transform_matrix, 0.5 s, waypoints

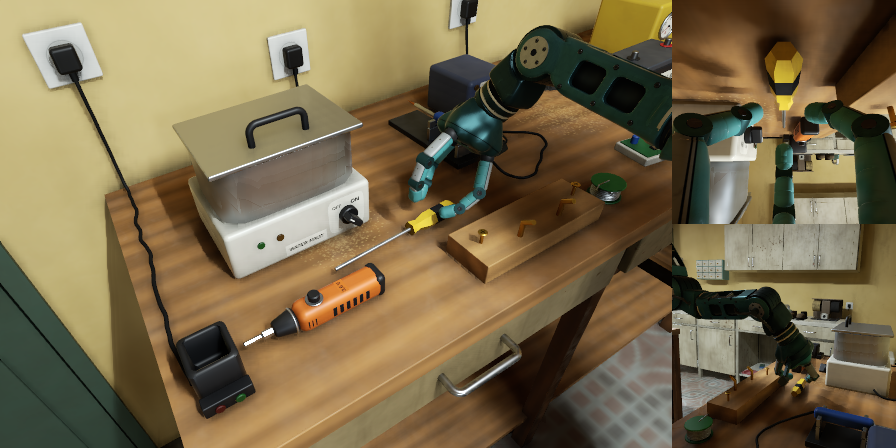R 521 -286 58, 44 51 -74, -41 85 34, 46, tips 0 -31 152, 27 16 153, -27 16 153. Camera 496 262 474, 23 -72 -65, -97 -25 -7
matrix: -0.798 -0.408 0.444 0.521 -0.153 0.849 0.506 -0.286 -0.583 0.336 -0.740 0.058; gripper: 0.046; thumb: 0.000 -0.031 0.152; index: 0.027 0.016 0.153; middle: -0.027 0.016 0.153

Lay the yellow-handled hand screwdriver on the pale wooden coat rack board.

matrix: -0.798 -0.406 0.445 0.524 -0.152 0.850 0.504 -0.283 -0.584 0.335 -0.740 0.022
